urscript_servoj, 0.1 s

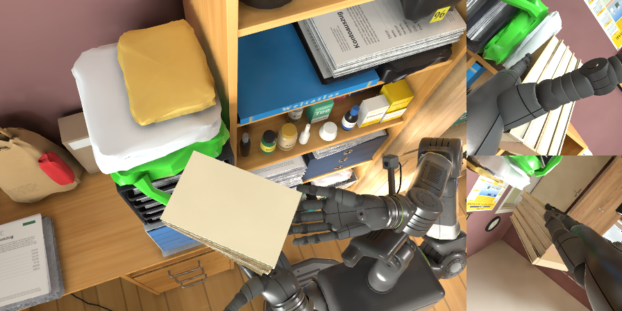R joints 149 0 -44 85 -119 44 62, 212 192 1556, 13 54 83, 19 81 -55, 29, tips 55 104 74, 27 144 97, 4 153 103, -17 145 98, -40 123 85. L joints 54 134 41 104 -96 63 47, 192 336 1558, 47 8 88, -83 -29 47, 96, tips 122 -3 33, 34 -149 90, 6 -158 97, -23 -148 93, -49 -123 82. Torso joints 156. Camera 64 396 2215, 37 -12 -92, -32 -95 0
servoj([2.6030, -0.0008, -0.7762, 1.4852, -2.0702, 0.7624, 1.0881]) # right
rq_move(177) # right
set_thumb([0.055, 0.104, 0.074]) # right
set_index([0.027, 0.144, 0.097]) # right
set_middle([0.004, 0.153, 0.103]) # right
set_ring([-0.017, 0.145, 0.098]) # right
set_little([-0.040, 0.123, 0.085]) # right
servoj([0.9428, 2.3449, 0.7134, 1.8208, -1.6745, 1.0947, 0.8125]) # left
rq_move(0) # left
set_thumb([0.122, -0.003, 0.033]) # left
set_index([0.034, -0.149, 0.090]) # left
set_middle([0.006, -0.158, 0.097]) # left
set_ring([-0.023, -0.148, 0.093]) # left
set_little([-0.049, -0.123, 0.082]) # left
set_torso([0.156])

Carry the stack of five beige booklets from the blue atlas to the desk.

servoj([2.6817, -0.0716, -0.9253, 1.3378, -2.0509, 0.5704, 1.1138]) # right
rq_move(179) # right
set_middle([0.005, 0.152, 0.103]) # right
set_ring([-0.018, 0.144, 0.099]) # right
set_little([-0.040, 0.123, 0.086]) # right
servoj([0.9705, 2.2576, 0.6563, 1.7912, -1.7370, 1.0811, 0.7121]) # left
set_thumb([0.122, 0.000, 0.032]) # left
set_index([0.035, -0.146, 0.093]) # left
set_middle([0.006, -0.156, 0.100]) # left
set_ring([-0.023, -0.147, 0.094]) # left
set_little([-0.049, -0.123, 0.083]) # left
